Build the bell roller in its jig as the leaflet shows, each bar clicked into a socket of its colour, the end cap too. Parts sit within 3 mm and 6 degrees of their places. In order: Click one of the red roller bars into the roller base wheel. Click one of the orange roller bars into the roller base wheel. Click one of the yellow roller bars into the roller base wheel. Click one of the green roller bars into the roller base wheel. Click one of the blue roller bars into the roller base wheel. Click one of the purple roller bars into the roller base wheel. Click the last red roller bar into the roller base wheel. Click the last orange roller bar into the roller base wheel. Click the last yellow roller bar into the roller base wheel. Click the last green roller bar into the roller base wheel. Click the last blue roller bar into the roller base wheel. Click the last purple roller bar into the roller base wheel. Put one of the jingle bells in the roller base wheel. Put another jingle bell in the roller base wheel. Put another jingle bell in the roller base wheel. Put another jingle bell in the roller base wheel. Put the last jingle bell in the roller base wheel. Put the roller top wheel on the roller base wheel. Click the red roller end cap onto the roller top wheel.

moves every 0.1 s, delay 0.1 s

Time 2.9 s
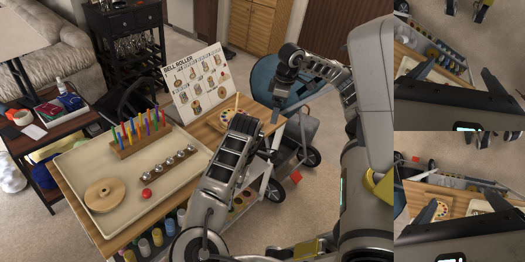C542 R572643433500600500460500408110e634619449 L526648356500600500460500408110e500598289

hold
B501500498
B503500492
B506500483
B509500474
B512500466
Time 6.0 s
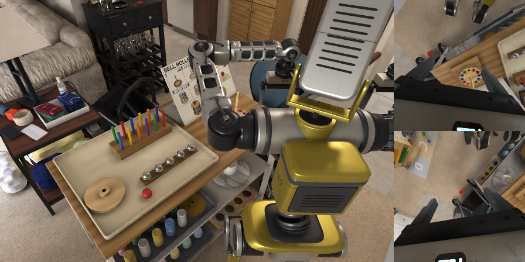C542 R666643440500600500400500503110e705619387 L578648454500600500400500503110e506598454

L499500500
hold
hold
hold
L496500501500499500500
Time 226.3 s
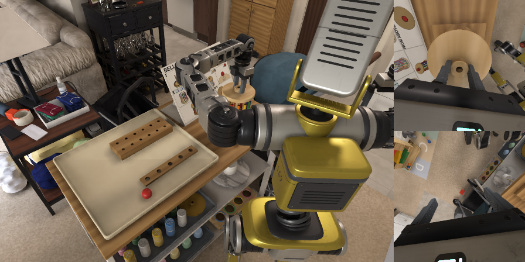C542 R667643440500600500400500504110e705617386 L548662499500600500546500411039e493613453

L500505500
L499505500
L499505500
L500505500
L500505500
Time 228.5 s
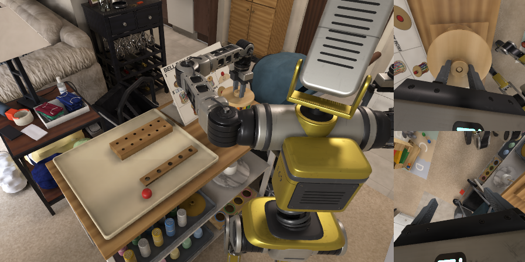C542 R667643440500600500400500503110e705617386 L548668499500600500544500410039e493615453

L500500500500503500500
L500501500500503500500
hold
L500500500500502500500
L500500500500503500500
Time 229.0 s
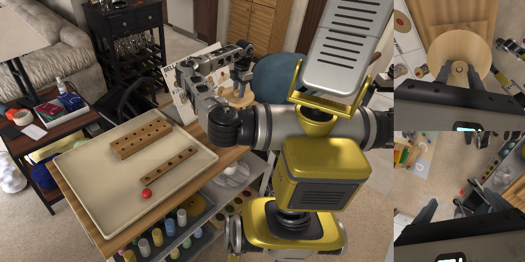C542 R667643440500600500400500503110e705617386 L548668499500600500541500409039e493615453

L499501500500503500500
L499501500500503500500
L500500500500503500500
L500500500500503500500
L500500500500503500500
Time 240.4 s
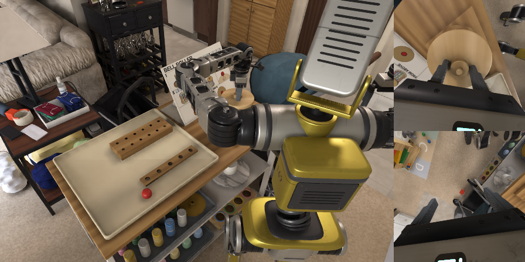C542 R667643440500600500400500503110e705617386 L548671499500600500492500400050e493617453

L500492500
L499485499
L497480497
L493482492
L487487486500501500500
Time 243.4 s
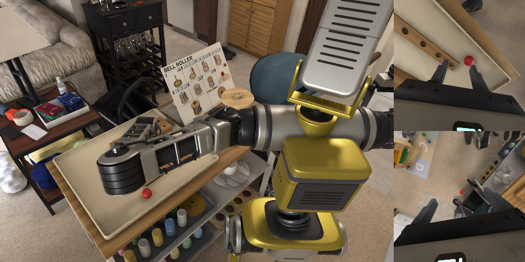C542 R667643440500600500400500503110e705617386 L459689400500600500466500406050e464604335

L484522483e503502496
Re500501500 L490521490e498504502
L496519496e495506506
L499513499e496505504
L500508500e497504504
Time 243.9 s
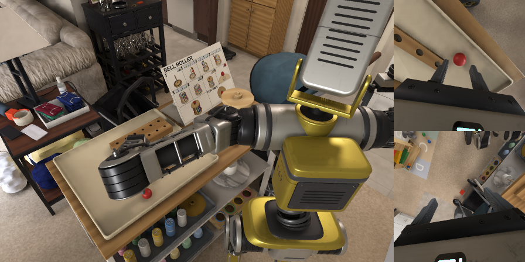C542 R667643440500600500400500504110e705617386 L454700395500600500465500406050e463605335

L500506500e498503502
L500505500
L500503500
L500502500
L500501500
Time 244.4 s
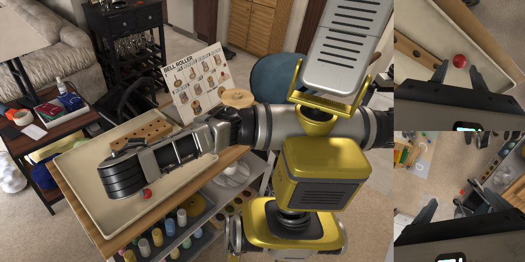C542 R667643440500600500400500503110e705617386 L454702395500600500465500406050e462606336

hold
hold
L500501500500502500500
L500502500500504500500
L499504500500507500500
L499505500500509500500
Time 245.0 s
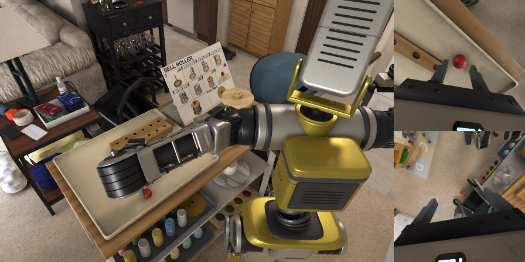C542 R667643440500600500400500503110e705617386 L454703395500600500460500408050e462606336

L500506499500512500500
L500507499500514501500
L499507500500513501500e497502504
L499507501500511500500e497504504
L499509500500509500500
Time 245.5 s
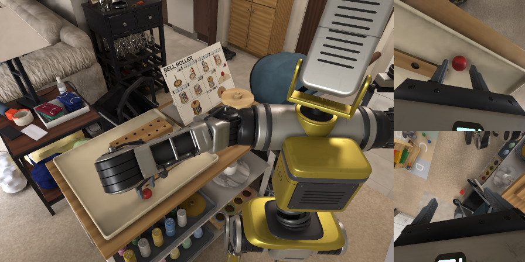C542 R667643440500600500400500503110e705617386 L454707395500600500440500420050e460607339

L500510499500507500500
L500509500
L500507500500501500500
L500504500
hold
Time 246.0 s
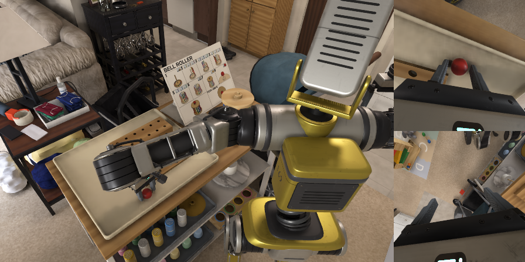C542 R667643440500600500400500503110e705618386 L454711395500600500435500424050e458608341

hold
L500500500500500500460
L500500500500500500460
L500500500500500500460
L500500500500500500490
L500500500500500500490
L500500500500500500490
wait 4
L500496500
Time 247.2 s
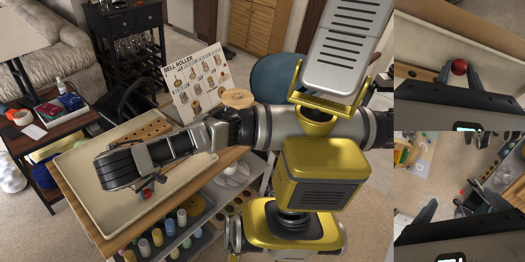C542 R667643440500600500400500503110e705618386 L454711395500600500435500424037e458608341

L500490500
L501481500e507493492
L501474501e509491490
L504469504e510490490
L509468509500498500500e507491494
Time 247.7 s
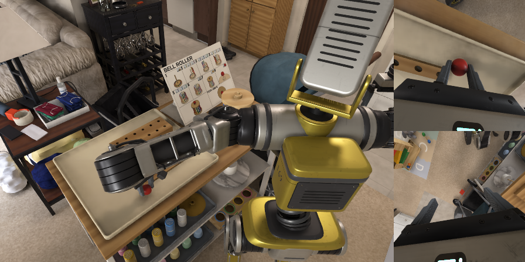C542 R667643440500600500400500504110e705617386 L454702395500600500435500424037e462603337

L516472517499497500500e500496501
Re500499499 L522478524499495500500e492501510
L528483531500494499500e485507518
L531483535500494499500e480510526
L532484537500494500500e477512534
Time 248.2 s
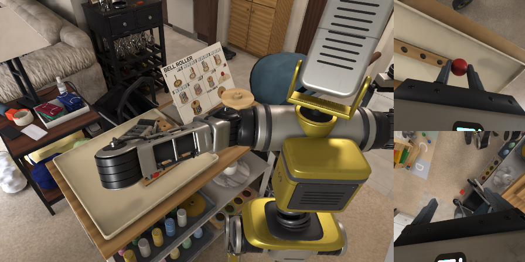C542 R667642440500600500400500503110e705617386 L465688407500600500442500419037e457605344

L533484538500493500500e476514540
Re500499500 L534484538501493500500e478514547
L534484538501493500500
L534484537500493500500
L534483537500493499500
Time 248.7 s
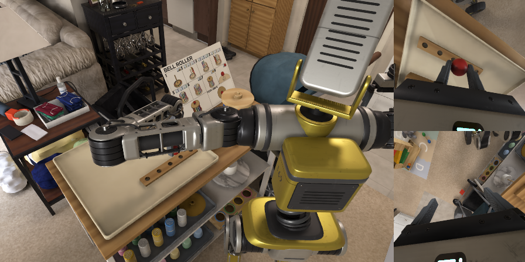C542 R667643440500600500400500503110e705617386 L483679427499600500452500412037e446612370

L533483537500493499500
L533483537500493500500
L534483538500493500500
L534483538501493500500
L534483537501493500500e516498556
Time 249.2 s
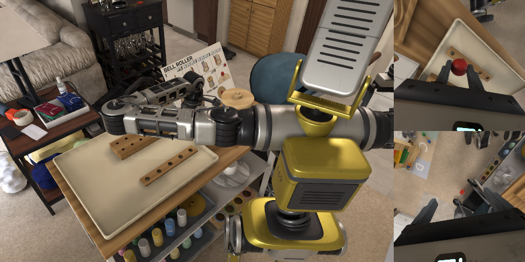C542 R667643440500600500400500504110e705617386 L501670448500600499464499407037e448616404

Re500500500 L533483536500493500500e521495552
L533483537500493499500e524495549
L533484538500493500500e527496546
L534486538501493500500e531495543
L535488538501494500500e533494539
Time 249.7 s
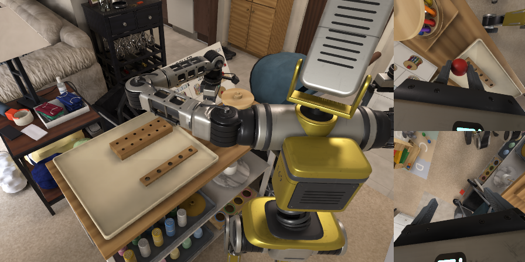C542 R667643440500600500400500504110e705616386 L519661468500600499477499403037e462613430

L535491538501495500500
L535493538501495500500
L533496536501495500500
L530499534501495499500
L526501531501496499500
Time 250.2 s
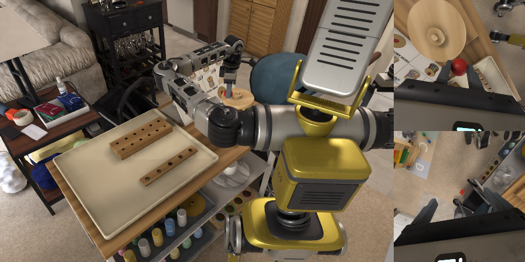C542 R667643440500600500400500504110e705617386 L538657488500600499487499401037e482611447

L522502526501497500500
L517504520500498500500
L512505515
L507507509501499500500
L503507504
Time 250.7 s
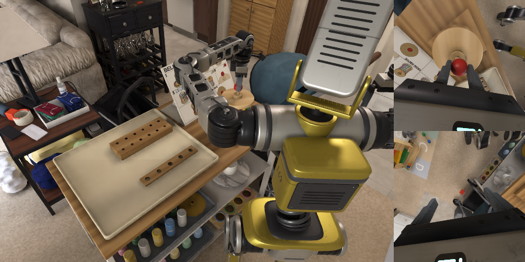C542 R667643440500600500400500503110e705617386 L548659499500600499491499400037e494612453

L500505501
L500504500
hold
L500502499
hold
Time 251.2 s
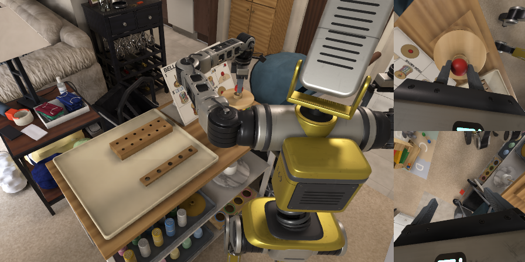C542 R667643440500600500400500503110e705617386 L549661500500600500492500400037e494613453

hold
hold
L500501500
L500502499
L500503499
L500504499
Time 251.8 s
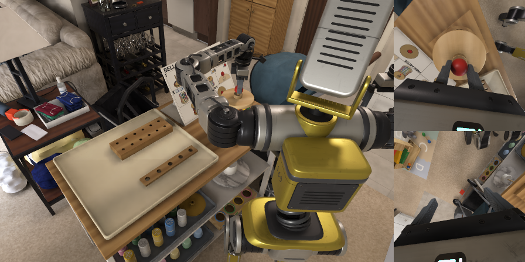C542 R667643440500600500400500503110e705617386 L549662499500600500492500400037e493613453

L500504500
L499503500
L499503500
L500503500
L500503500
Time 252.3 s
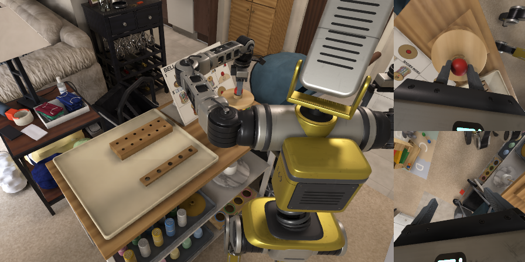C542 R667643440500600500400500503110e705617386 L548664499500600500492500400037e493614453

L500504500
L500505500
L500506500
L500505499
L500502499
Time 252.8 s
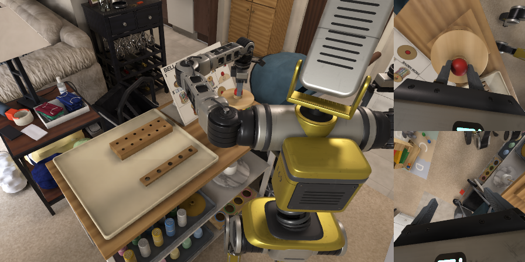C542 R667643440500600500400500503110e705617386 L548665499500600500492500400037e493615453

L500502499
L500503499
L500504499
L500505499
L500506499
L499507499
L499508499
L500508499
L499509499
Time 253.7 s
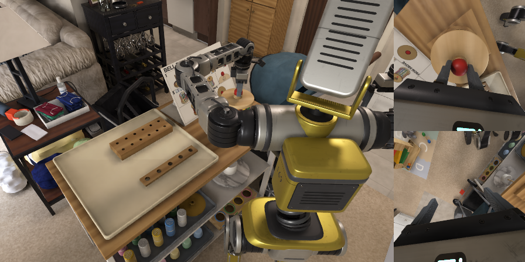C542 R667643440500600500400500503110e705617386 L548666499500600501492501400037e493615453

L499510499
L500501500
hold
hold
hold
hold
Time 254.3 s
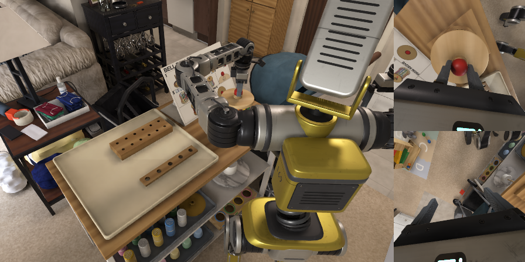C542 R667643440500600500400500504110e705617386 L548666499500600501492501400037e493615453

hold
L499500499
hold
L500499499
L500498499
L500497499
hold
L500497500
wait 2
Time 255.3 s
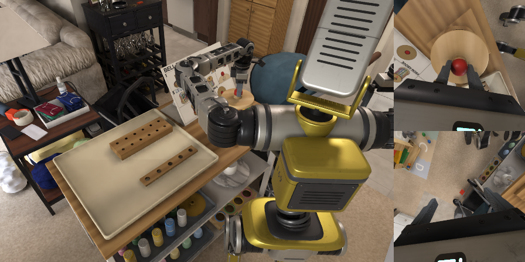C542 R667643440500600500400500503110e705617386 L548666499500600500492500400037e493615453

hold
L500498500
L500499500500500500518
hold
hold
hold
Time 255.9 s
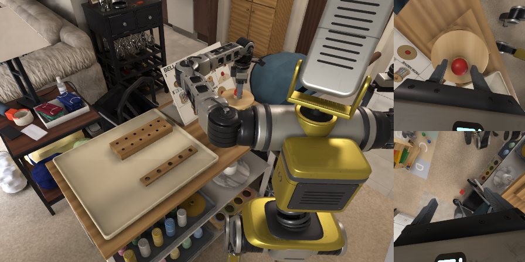C542 R667643440500600500400500503110e705617386 L548665499500600500492500400055e493615453

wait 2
L500497499
L500491499
L500482500
L499475500500500500540
L499470498500500500540
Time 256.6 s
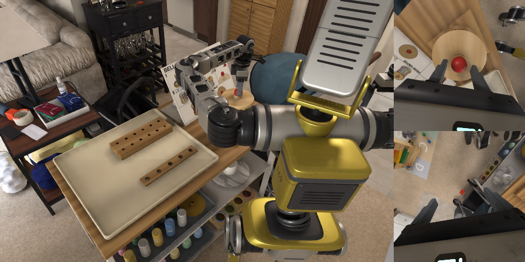C542 R667643440500600500400500503110e705617386 L548660499500600500492500400055e493611453

L497470494500500500540
L493475486499500500515
L489481477
L485486468500500500500
L481489461
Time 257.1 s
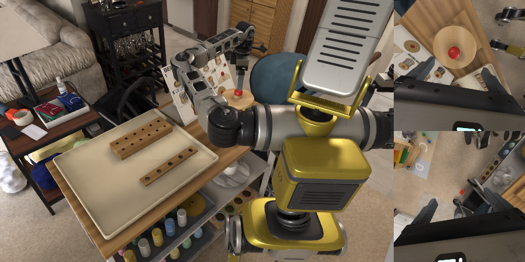C542 R667643440500600500400500503110e705617386 L545647491500600500492500400110e486607449

L481491459
L482492460e472492480
L484493465e475488480
L485494470e480491482
L488496476
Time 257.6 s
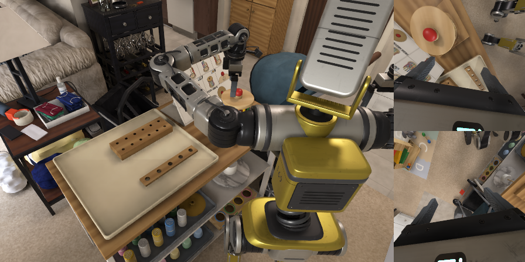C542 R667642440500600500400500504110e705617386 L535642471500600501492501400110e471603439

L491497481
L494497488
L497498492
hold
hold
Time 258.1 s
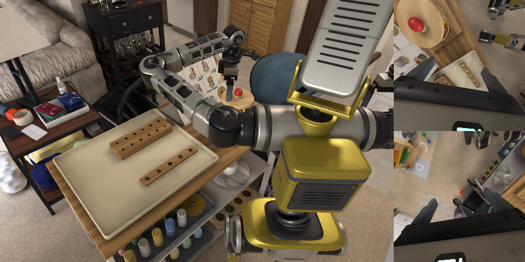C542 R667643440500600500400500504110e705617386 L531641463500600500492500400110e467603435

hold
hold
hold
hold
hold
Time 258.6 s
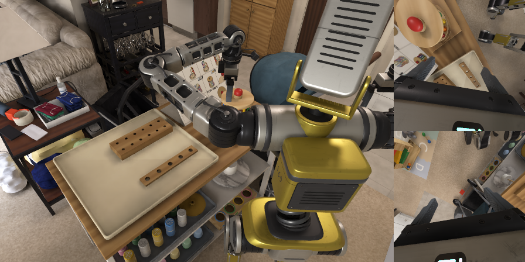C542 R667643440500600500400500503110e705617386 L531641463500600500492500400110e467603435

hold
hold
hold
hold
hold
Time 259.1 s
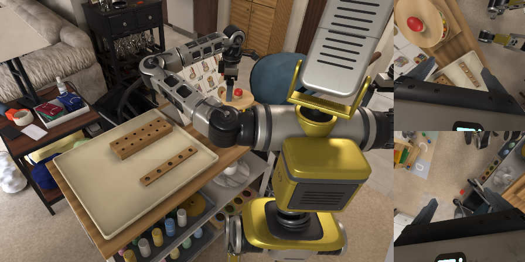C542 R667643440500600500400500503110e705617386 L531641464500600500492500400110e467603435

done
